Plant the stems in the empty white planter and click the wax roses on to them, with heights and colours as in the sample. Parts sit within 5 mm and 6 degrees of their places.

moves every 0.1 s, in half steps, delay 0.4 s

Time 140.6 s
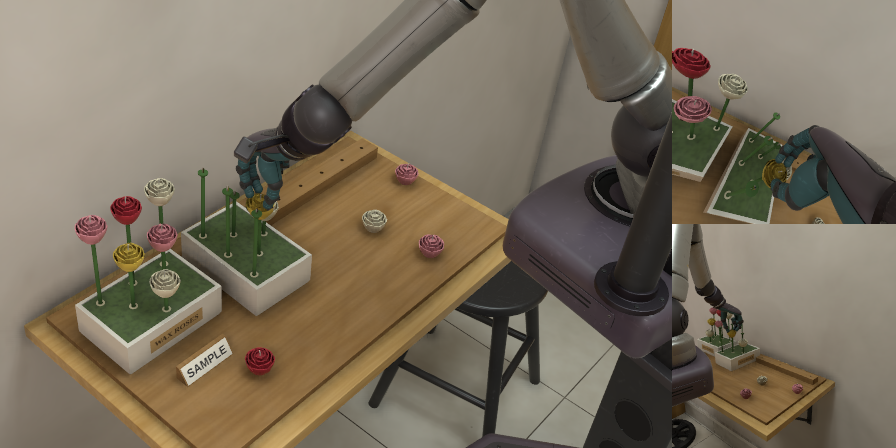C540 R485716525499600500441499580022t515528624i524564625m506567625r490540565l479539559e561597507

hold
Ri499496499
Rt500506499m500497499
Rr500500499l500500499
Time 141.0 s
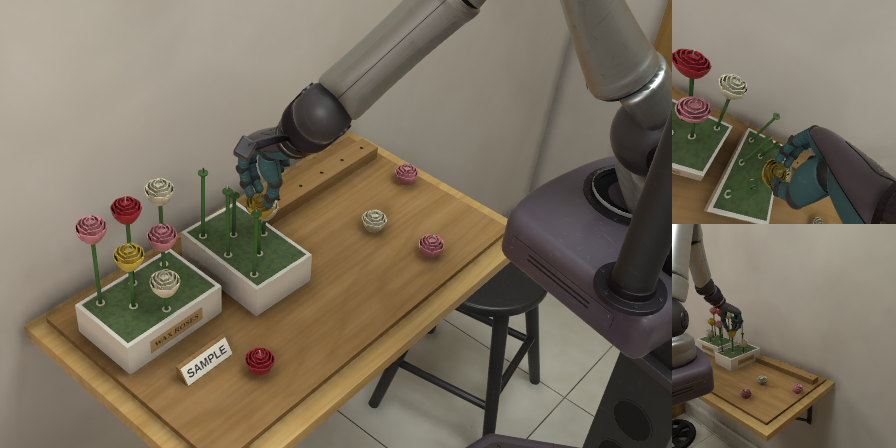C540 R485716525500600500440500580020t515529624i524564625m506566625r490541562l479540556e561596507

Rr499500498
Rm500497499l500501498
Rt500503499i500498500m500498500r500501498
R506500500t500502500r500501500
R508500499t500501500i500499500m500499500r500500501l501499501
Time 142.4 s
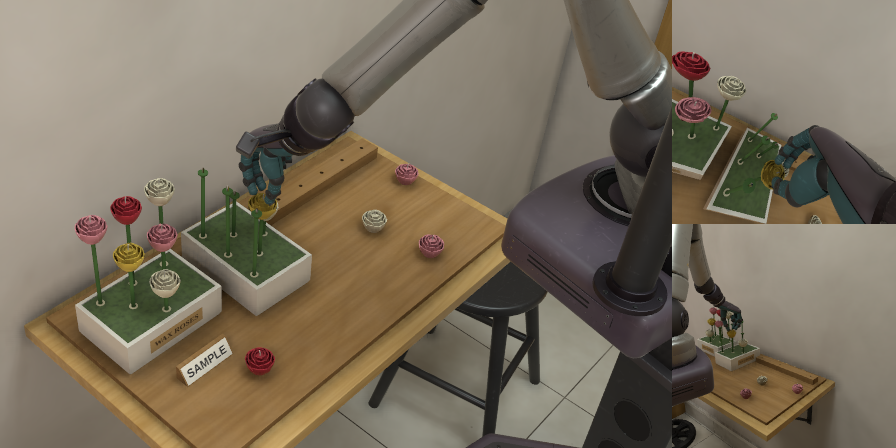C540 R486714525500600500441500580017t515531624i523562625m506565625r490541562l479540557e563595507

R585504591500506500500
R592518599500508500500l501499501
R594526603500508500500r500500501
R596530602500508500500e512494521
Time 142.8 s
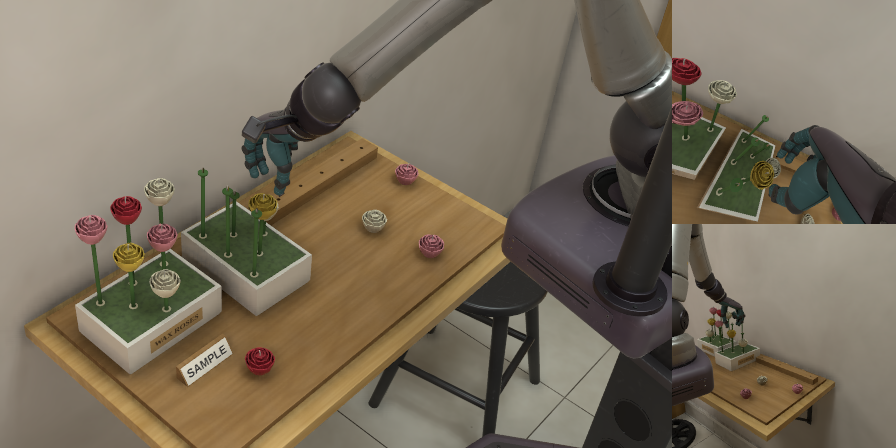C540 R489709528500600500441500581042t515519625i524576625m506576625r490541564l478540558e568592509

R596534602500508500500
R597536602500508500500
R597540602500508500500
R597542600499508498500
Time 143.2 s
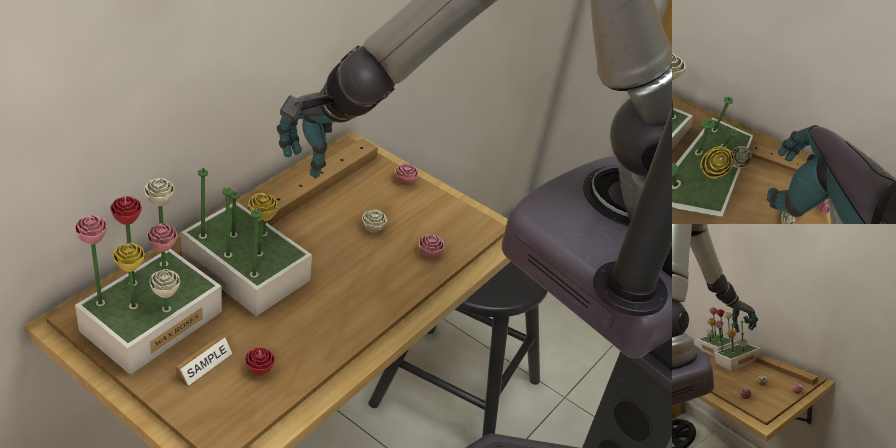C540 R502711543500600500444500583047t515516624i524578625m506578625r490540566l479539560e573589511

R597544600499508498500
R595546600500508500500
R594548599500508500500
R592552597500508500500e553530647
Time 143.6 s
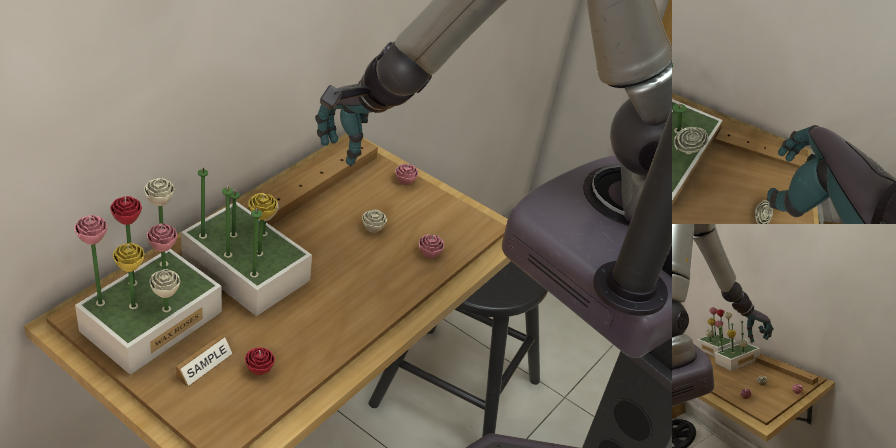C540 R517716560499600501447499585047t515516624i523578625m506578625r490540566l479539560e573589515

R589554596e571540655
R586560593501506502500e588550659
R578564585e595562650
R559562563499504503500e582566627
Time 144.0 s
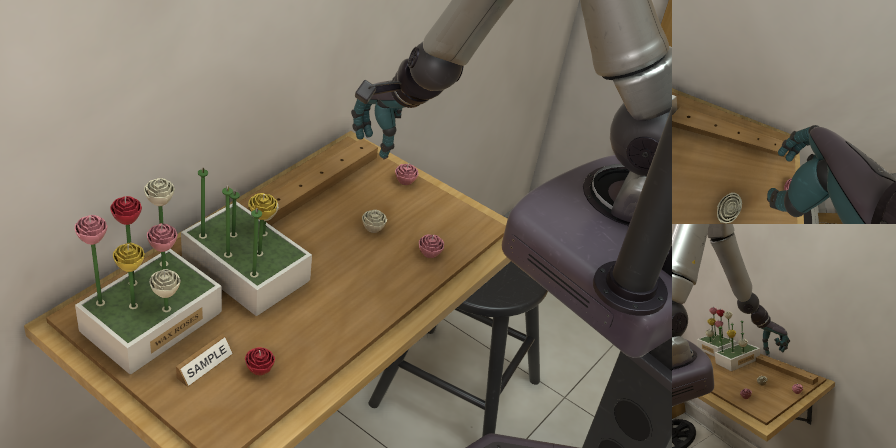C540 R532724576501600500451500587047t515516624i523578625m506578625r490540566l479539560e575592530

R537556539501504502500e562562598
R518538519e537544563
hold
hold
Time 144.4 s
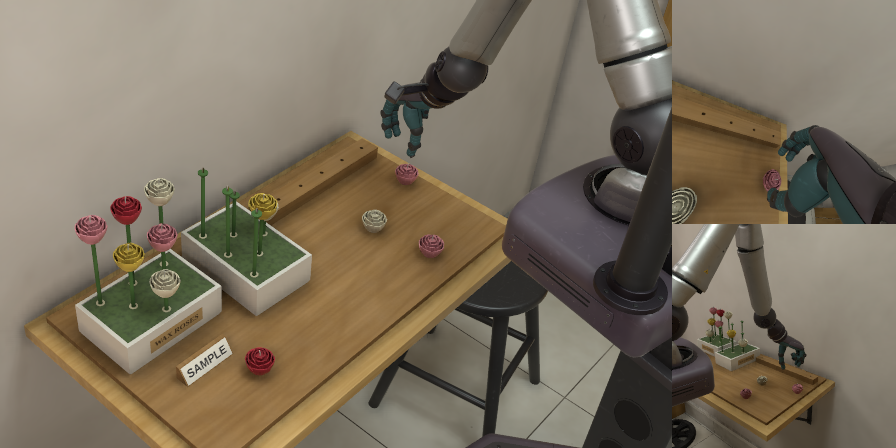C540 R545734591501600500454500589047t515516624i524578625m506578625r490540566l479539560e586599554

hold
hold
R502500499
hold
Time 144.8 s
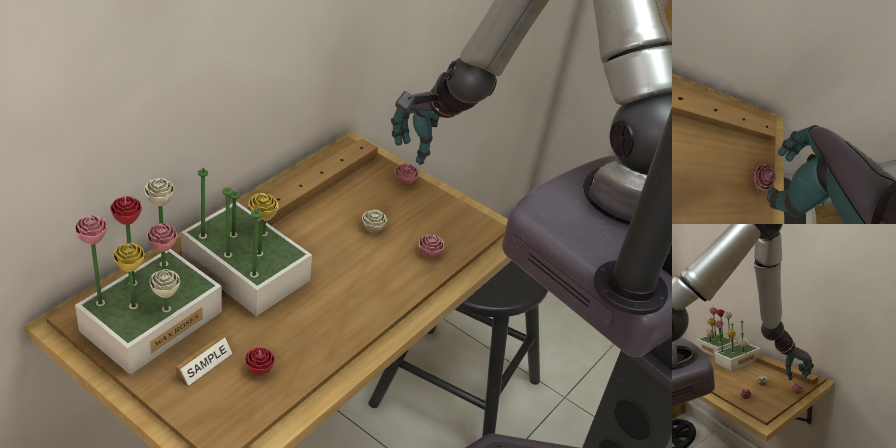C540 R549741596500600500456500590047t515516624i523578625m506578625r490540566l479539560e594606567

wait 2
R500512500e507516517
R500526500e515534533
R500546500e523556553
R500558500e526570561
R500558500
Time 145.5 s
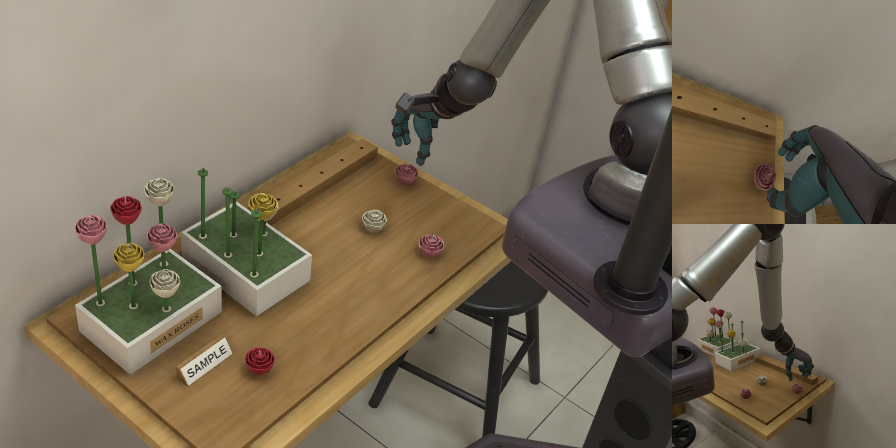C540 R549741596500600500456500590047t515516624i523578625m506578625r490540566l479539560e594607567

R502550499
R502532499
hold
R501506497
